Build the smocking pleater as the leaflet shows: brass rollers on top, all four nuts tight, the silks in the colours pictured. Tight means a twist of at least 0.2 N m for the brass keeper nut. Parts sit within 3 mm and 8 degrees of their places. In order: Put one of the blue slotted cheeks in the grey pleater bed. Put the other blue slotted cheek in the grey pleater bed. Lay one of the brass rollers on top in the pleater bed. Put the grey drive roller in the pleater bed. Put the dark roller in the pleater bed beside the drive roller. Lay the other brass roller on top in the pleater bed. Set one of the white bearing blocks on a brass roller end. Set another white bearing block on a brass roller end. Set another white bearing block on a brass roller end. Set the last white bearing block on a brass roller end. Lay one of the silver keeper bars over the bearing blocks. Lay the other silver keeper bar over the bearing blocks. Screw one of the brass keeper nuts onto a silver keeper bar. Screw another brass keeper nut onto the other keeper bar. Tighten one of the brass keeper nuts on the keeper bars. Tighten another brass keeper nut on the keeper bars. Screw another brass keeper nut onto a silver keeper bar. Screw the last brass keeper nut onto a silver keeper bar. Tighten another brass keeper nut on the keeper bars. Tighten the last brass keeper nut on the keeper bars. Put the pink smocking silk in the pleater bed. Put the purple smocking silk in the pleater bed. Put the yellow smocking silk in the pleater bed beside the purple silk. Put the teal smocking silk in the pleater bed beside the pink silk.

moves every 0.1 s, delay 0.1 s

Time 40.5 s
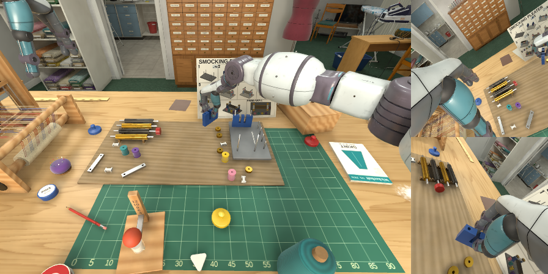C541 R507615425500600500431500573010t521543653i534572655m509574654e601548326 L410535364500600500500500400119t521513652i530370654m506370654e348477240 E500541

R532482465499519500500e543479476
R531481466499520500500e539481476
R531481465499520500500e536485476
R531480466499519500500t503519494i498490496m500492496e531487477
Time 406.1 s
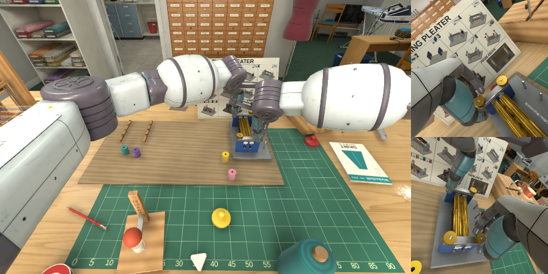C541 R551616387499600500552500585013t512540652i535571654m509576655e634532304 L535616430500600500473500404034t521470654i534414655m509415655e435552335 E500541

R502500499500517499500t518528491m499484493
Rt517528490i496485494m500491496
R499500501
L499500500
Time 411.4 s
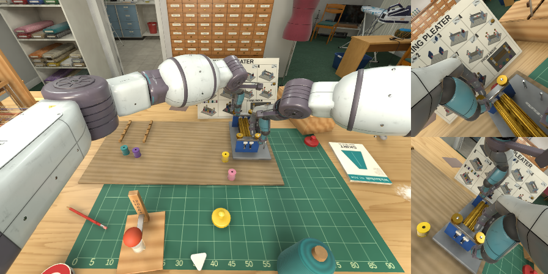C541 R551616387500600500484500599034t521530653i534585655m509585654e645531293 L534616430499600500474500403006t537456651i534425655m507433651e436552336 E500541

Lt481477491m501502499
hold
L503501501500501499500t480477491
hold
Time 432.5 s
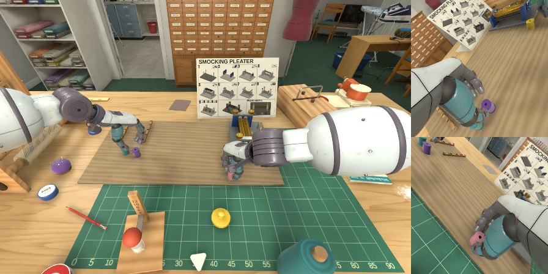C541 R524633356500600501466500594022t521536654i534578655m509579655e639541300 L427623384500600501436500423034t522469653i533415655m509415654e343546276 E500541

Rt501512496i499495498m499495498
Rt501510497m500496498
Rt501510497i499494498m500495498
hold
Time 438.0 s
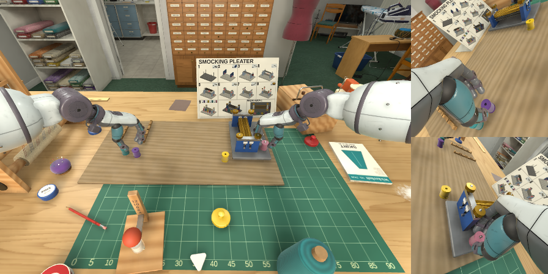C541 R562629391500600500424500565019t521538653i534577654m509578654e648540290 L427623384500600501436500423034t522469653i533415655m509415654e343546276 E500541

L501516503499500499500
L501518502
L501517501
L500516501
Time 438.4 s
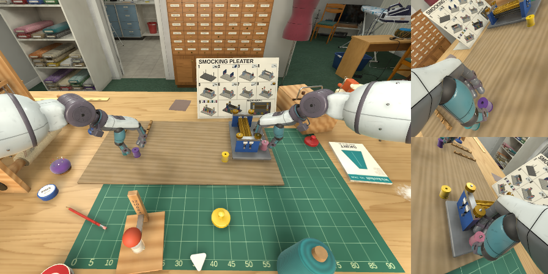C541 R562629391500600500424500565019t521538653i533577654m509578654e648540289 L428629385501600500436500423034t522469653i533415655m509415654e344548277 E500541

L500512500
L500506500
hold
hold
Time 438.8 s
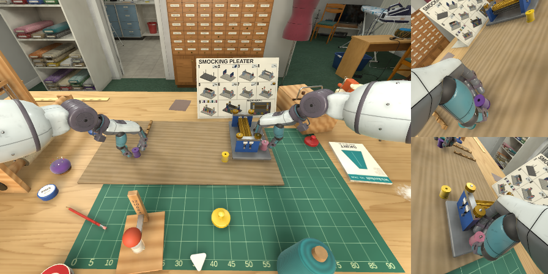C541 R562629391500600500424500565019t521538653i533577654m509578654e648540290 L428633385501600500436500423034t522469653i533415655m509415654e344550278 E500541

Lt500497500i500504500m500503500
Lt500494500i500508500m500507500
Lt500491500i500506500m500510500
Lt500494500i500506500m500505500
Lt500502500i500501500m500505500
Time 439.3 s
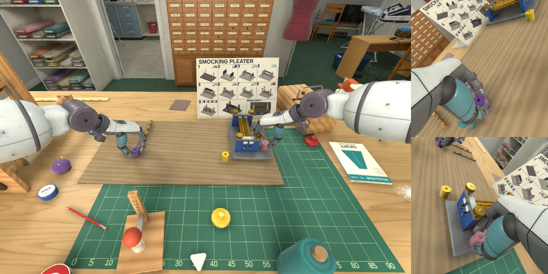C541 R562629391500600500424500565019t521538653i533577654m509578654e648540290 L428633385500600500436500423022t522464653i534421655m509422655e344550278 E500541

Lt500497499i500504499m500501499
Lt501493498i499505498m500502499
Lt501491498
Lt501491498m500502499
Lt501491498i499505499
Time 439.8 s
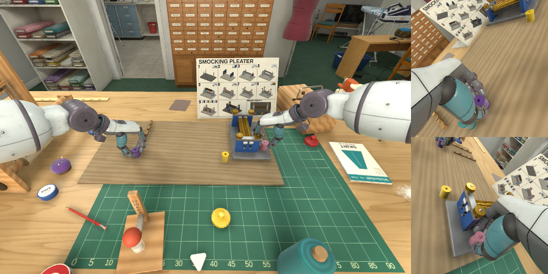C541 R562629391500600500424500565019t521538653i533577654m509578654e648540290 L428633385500600500436500423020t521464653i534422655m509424654e344550278 E500541

Lt501491498i499506499m499503499
hold
hold
hold
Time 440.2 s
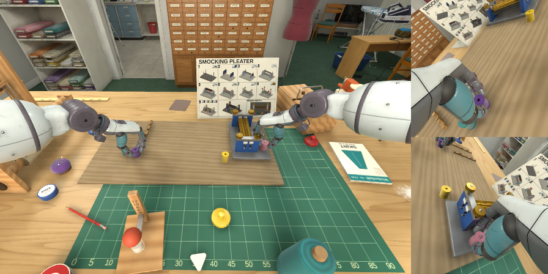C541 R562629391500600500424500565019t521538653i533577654m509578654e648540290 L428633385500600500436500423019t522463653i533422655m508424654e344550278 E500541

Le501495502
Rt501515496 Le501490503
Le502485505
Rt501510498i499495499m500496499 Le502483505
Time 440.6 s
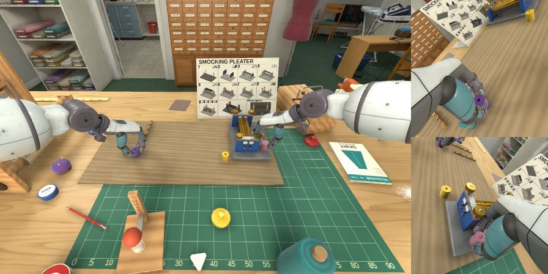C541 R562629391500600500424500565019t521538653i533577654m509578654e648540290 L428633385500600500436500423019t522463653i533422655m508424654e344548279 E500541

Rt501512497i499494499m500495498 Le503481506
Rt501513497m500494498 Le503481506
Rt502515496i499493498 Le503481505
Le504481506
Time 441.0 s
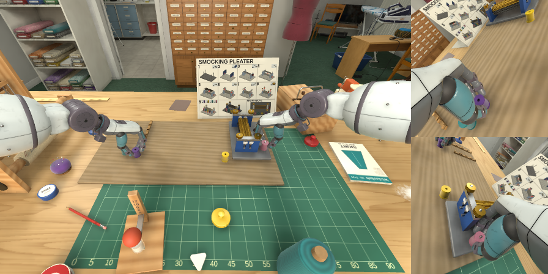C541 R562629391500600500424500565019t521538653i533577655m509578654e648539290 L428633385501600500436500423019t521463653i533422655m508424654e345541281 E500541

Le506480508
Rt501513497i499494498 Le507480509
Rt502514496 Le506483507
Rt502515496i499493498
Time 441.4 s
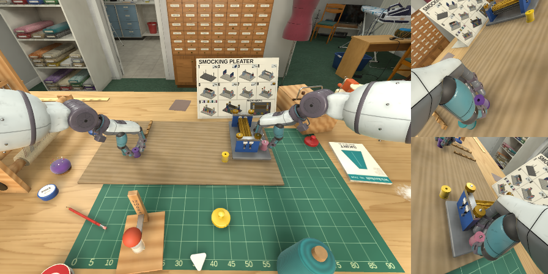C541 R562629391500600500424500565019t521538653i534577655m509578654e648540290 L428633385501600500436500423019t521463653i533422655m508424654e347533283 E500541

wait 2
Rt501513497i499494498
Rt501505499i499498499m500498499
Rt500499500i500501500m500501500
hold
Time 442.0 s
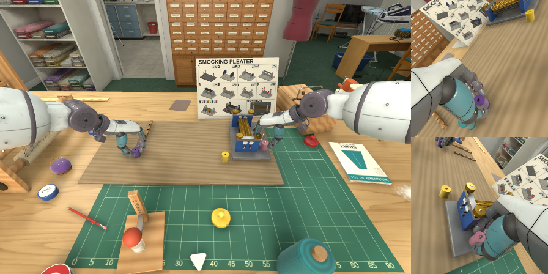C541 R562629391500600500424500565020t521537653i534577654m509578654e648540290 L428633385500600500436500423019t521463653i533422655m508424654e348531284 E500541

Rt500499500i500501500m500501500
Ri500501500m500501500
Rt500498500i500502500m500502500
Rt500496500i500505500m500505500
Rt500496500i500504500m500504500
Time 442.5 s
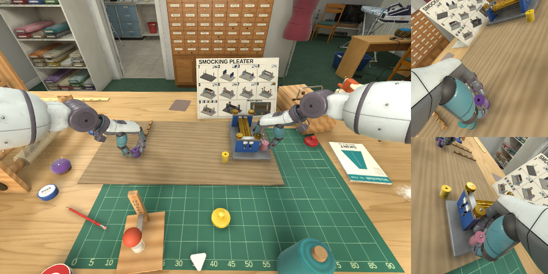C541 R562629391500600500424500565025t521535653i534580655m509581654e648540290 L428633385500600500436500423019t521463653i533422655m508424654e348531284 E500541

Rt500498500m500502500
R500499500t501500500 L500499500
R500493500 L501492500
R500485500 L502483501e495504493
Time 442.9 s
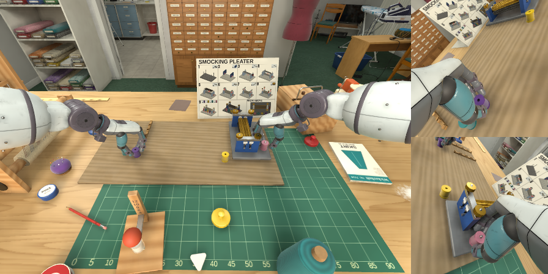C541 R562629391500600500424500565031t521532653i534583655m509584654e648540290 L428633385500600500436500423019t521463653i533422655m508424654e348531284 E500541

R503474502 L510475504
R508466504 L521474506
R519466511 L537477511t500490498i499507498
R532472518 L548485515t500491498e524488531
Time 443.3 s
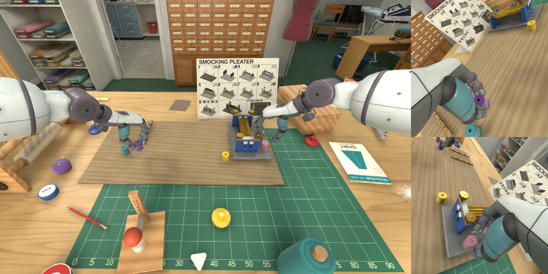C541 R564618392500600500424500565031t521532653i534583655m509584654e649537288 L434623387501600500436500423019t521463653i533422655m508424654e348531284 E500541

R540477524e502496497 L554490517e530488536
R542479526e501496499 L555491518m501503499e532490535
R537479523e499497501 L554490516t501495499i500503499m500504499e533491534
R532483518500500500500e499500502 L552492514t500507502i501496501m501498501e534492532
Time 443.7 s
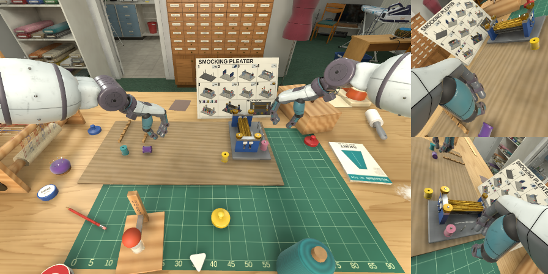C541 R579608401500600500424500565031t521532653i534583655m509584654e650535286 L455619393500600500436500423006t522454651i532429653m509426653e359526297 E500541

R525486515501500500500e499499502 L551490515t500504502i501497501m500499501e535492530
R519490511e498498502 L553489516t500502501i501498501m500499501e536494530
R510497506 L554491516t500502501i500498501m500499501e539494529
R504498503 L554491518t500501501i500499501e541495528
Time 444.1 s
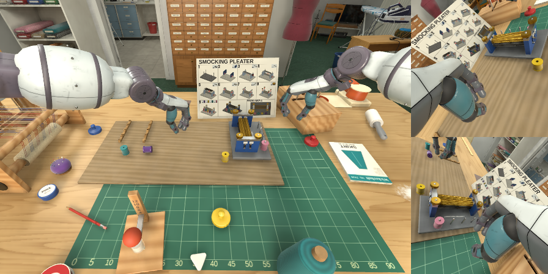C541 R589603406499600500424499564031t521532653i534583655m509584654e649535287 L476615399500600499436500423011t522458653i534427654m509426654e373523310 E500541

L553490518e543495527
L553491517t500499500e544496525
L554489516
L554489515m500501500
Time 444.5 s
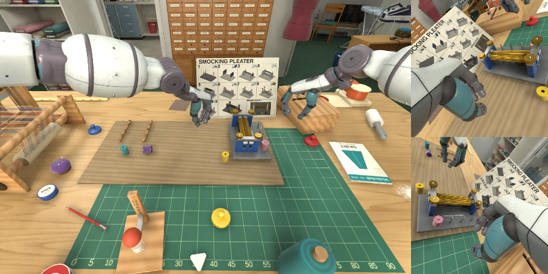C541 R589603407500600501424499564031t521532653i534583655m509584654e649535287 L498611406500600499436499423013t522459653i533425655m509425655e391521321 E500541

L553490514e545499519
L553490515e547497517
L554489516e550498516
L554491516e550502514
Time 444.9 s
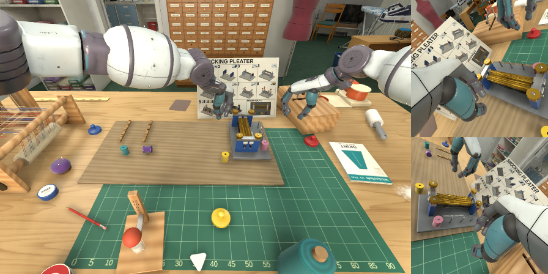C541 R589603407500600501424499565031t521532653i534583655m509584654e649535287 L519607412500600499436499423012t522458653i533425655m509426655e409520329 E500541

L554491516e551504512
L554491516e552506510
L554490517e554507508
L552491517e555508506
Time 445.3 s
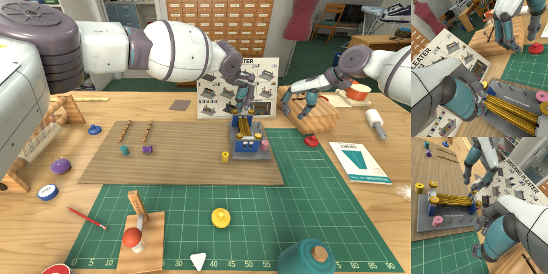C541 R589603407500600501424499565031t521532653i534583655m509584654e649535287 L541603419500600499436499423012t522458653i533425655m509426655e430522334 E500541

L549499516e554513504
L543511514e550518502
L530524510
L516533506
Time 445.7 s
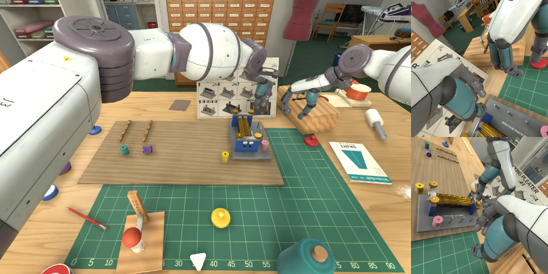C541 R589603407500600501424499565031t521532653i534583655m509584654e649535287 L560604425500600499436499423012t522458653i533425655m509426655e452527336 E500541

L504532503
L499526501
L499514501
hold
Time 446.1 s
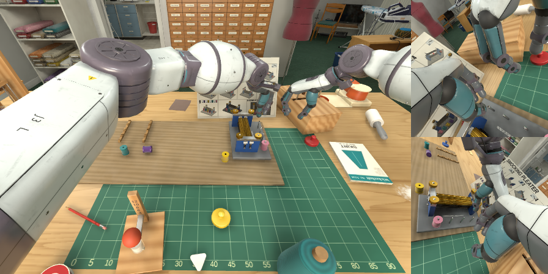C541 R589603407500600501424499565031t521532653i534583655m509584654e649535287 L563615426500600499436500423012t522458653i533425655m509426655e458536336 E500541

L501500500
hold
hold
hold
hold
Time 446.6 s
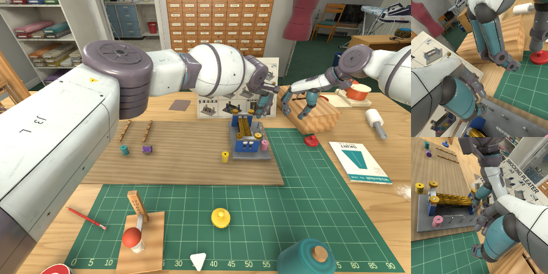C541 R589603407500600501424499565031t521532653i534583655m509584654e649535287 L563616426500600500436500423012t522458653i533425655m509426655e458537336 E500541

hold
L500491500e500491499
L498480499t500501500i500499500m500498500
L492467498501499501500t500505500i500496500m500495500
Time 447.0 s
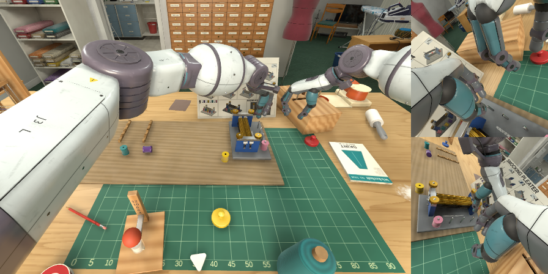C541 R589603407500600501424499565031t521532653i534583655m509584654e649535287 L563615426500600500436500423012t522458653i533425655m509426655e458536336 E500541

L483467494500497501500t500508500i500492500m500492500
L469473491500495502500t500511500i500490500m500490500e468468498
L457486487500493503500t500510500i500490500m500490500e460467496
L448500485501491503500t500507500e456470495
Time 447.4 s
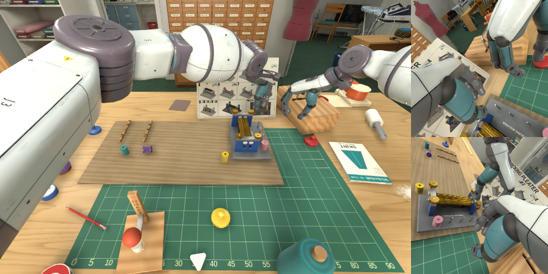C541 R589603407500600501424499564031t521532653i534583655m509584654e649535287 L556603424499600501439500421027t521466653i533418655m509418655e450525336 E500541

L446508485500490503500e456479494
L446512484500491503500e459482493
L447512484500491504500e462484492
L447511484500491504500e464485491
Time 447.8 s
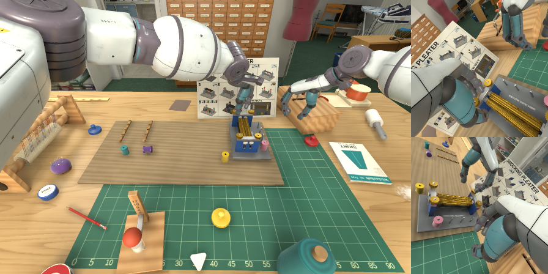C541 R589603407500600501424499565031t521532653i534583655m509584654e649535287 L535605418495600502449499414040t521472653i533412655m509412655e433515333 E500541

L447511484500491504500e465487490
L447510485501491504500e465489489
L447512485501491504500e466493489
L446514484500491504500e465495488
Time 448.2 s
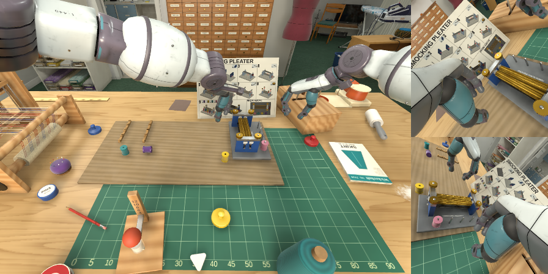C541 R589603407500600501424499565031t521532653i534583655m509584654e649535287 L514609412490599503460499408040t521472653i533412655m509411655e418509329 E500541

L446511485500491504500
L446513484500491504500e459513488
L447513485500490504500e459516487
L446514485500490504500e462510485
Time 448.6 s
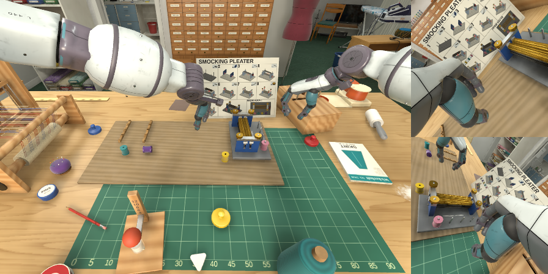C541 R589603407500600501424499564031t521532653i534583655m509584654e649535287 L492614405485599503472498404040t521472653i533412655m509411655e402510324 E500541

L447512485501491504500
L448513484501491504500e461515482
L448511484501491504500e462517481
L447512484500491503500e465513480
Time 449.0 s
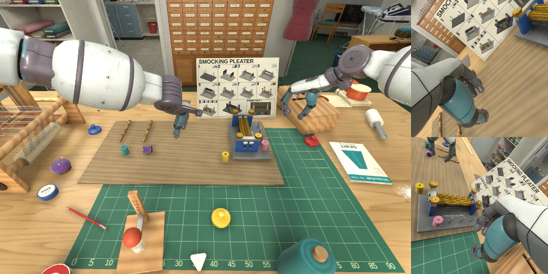C541 R589603407500600501424499565031t521532653i534583655m509584654e649535287 L470619399481598502485499401040t521472653i533412655m509411655e387515317 E500541

L447512485500491503500
L451512486500491503500e469517480
L457509487501492504500e472519481
L467508490500494503500
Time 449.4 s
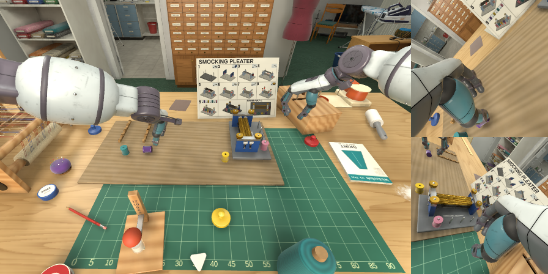C541 R589603407500600501424499565031t521532653i534583655m509584654e649535287 L449623393477597500498500400040t521472653i533412655m509411655e373521309 E500541

L477504494500496502500
L488503498
hold
L500500500
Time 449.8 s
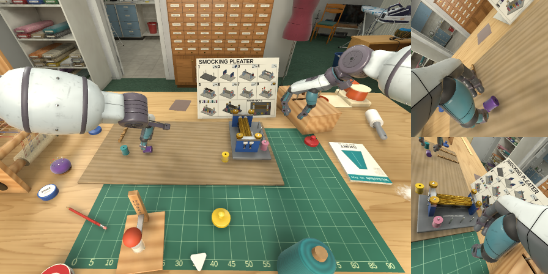C541 R589603407500600501424499565031t521532653i534583655m509584654e649535287 L438626390475597499504500400040t521472653i533412655m509411655e366525304 E500541

hold
hold
hold
hold
L501507501
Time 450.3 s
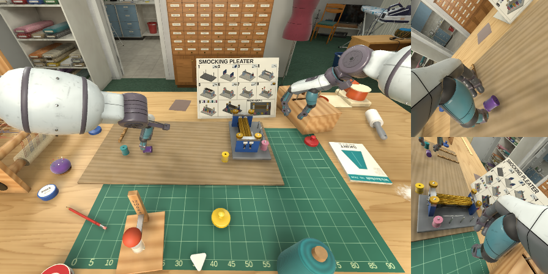C541 R589603407500600501424499565031t521532653i534583655m509584654e649535287 L438626390474597499504500400040t521472653i533412655m509411655e366524304 E500541

L501514502
L501519501
L501518501e503507504
L501517500e505506505
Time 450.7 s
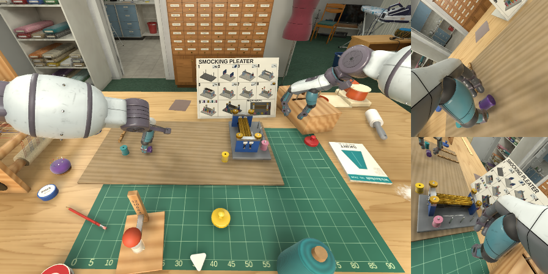C541 R589603407500600501424499565031t521532653i534583655m509584654e649535287 L438631390474597498505500400040t521472653i533412655m509411655e367527305 E500541

L501515500e505506505
L501509500
hold
L500502500
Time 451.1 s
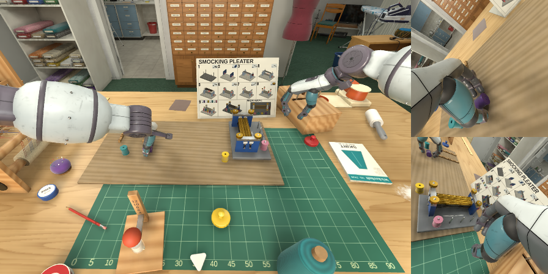C541 R589603407500600501424499565031t521532653i534583655m509584654e649535287 L439636390474597499505500400040t521472653i533412655m509411655e368529307 E500541

Lt500497500i501502500m500502500
Lt500494500i501506500m500506500
Lt500491500i501509500m500509500
Lt500489500i500512500m500510500
Lt500498499i500502499m500501499
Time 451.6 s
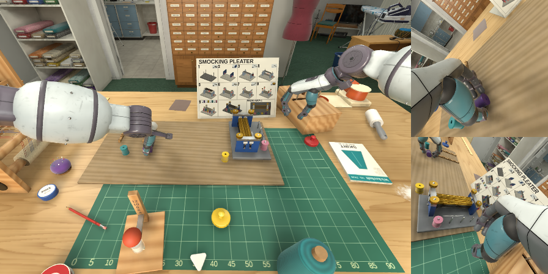C541 R589603407500600501424499565031t521532653i534583655m509584654e649535287 L439636391474597499505501400030t521467653i534416655m509417655e368529307 E500541

Lt500494498i499503498m500503498
Lt501487496i499506498m500505497
Lt501484496i499509498m499508498
L499500499m499507498
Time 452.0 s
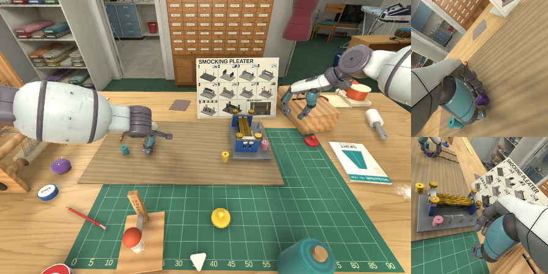C541 R589603407500600501424499565031t521532653i534583655m509584654e649535287 L439636391474597499505500400023t522463653i534419654m509420654e368529307 E500541

L499493499t501485496i499509498m499508498
L499484500m500508497
L500477501t501490497i499506498m500505498
L500477500500501498500e493488492
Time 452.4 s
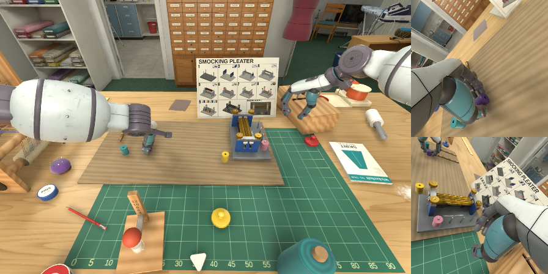C541 R589603407500600501424499565031t521532653i534583655m509584654e649535287 L439634390474597499504500400022t521462653i534420655m509420654e368528306 E500541

L499484499499503494500e490492489
L497491500497504490500i499505499
L496498501496505486500t501488497m500505498
L496501501496507483500t501486497i499506499m500506498
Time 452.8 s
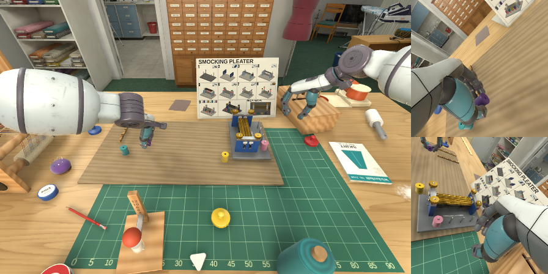C541 R589603407500600501424499565031t521532653i534583655m509584654e649535287 L439626390479598499502499400022t521463653i533420654m509421654e363525302 E500541

L495501501496507481500t501485496i499508498m500507497
L495500501496507481500t502484496
L495501501496507480500e483508481
L496502501496508480500e486509484
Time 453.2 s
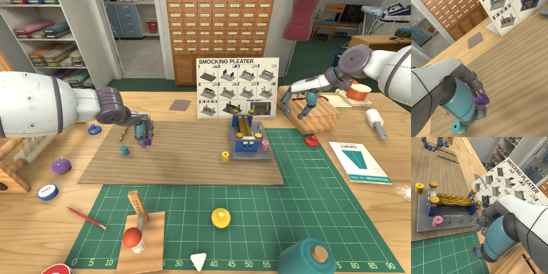C541 R589603407500600501424499565031t521532653i534583655m509584654e649535287 L438626390504600493491493401022t521463653i533420655m509421654e355529293 E500541

L496501502496507480500e488511486
L495501502496507481500
L495502502496507481500
L495503502496507480500
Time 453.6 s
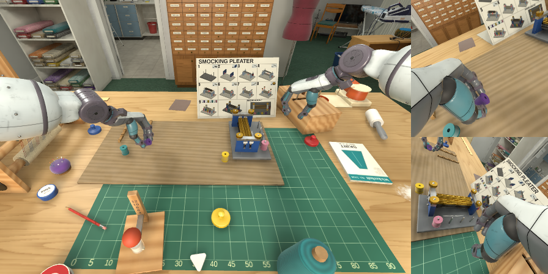C541 R589603407500600501424499565031t521532653i534583655m509584654e649535287 L438626390528595486478492403021t522462653i533420655m509421654e351532288 E500541

L496503503496507480500
L496504502496507480500
L497504502496507480500
L497504501496507481500
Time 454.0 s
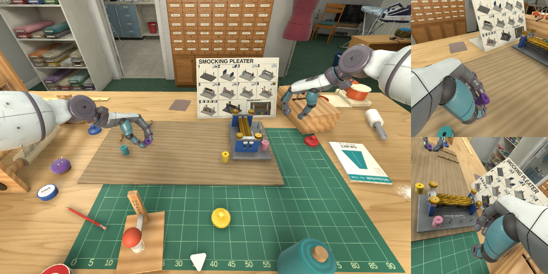C541 R589603407500600501424499565031t521532653i534583655m509584654e649535287 L437627391549584477467493406021t522462653i533420655m509421654e348546285 E500541

L498503501496507482500
L498503501497506484500
L498506501497505487500
L499509501498503491500e508526502
